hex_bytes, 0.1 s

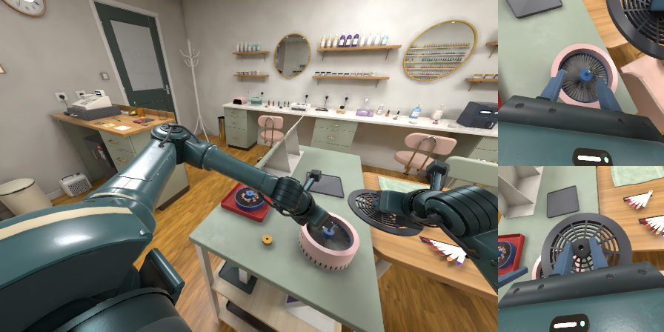R 369 316 334, 23 64 73, 95 1 -31, 30. L 214 389 354, 62 71 32, 49 -3 -87, 58. Base. Head 39 30. Camera 530, 0 51 86, 100 0 0

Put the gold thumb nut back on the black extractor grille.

7C76F88708677FA7AFFFF75975B78184B6FA77C79A800800800800800
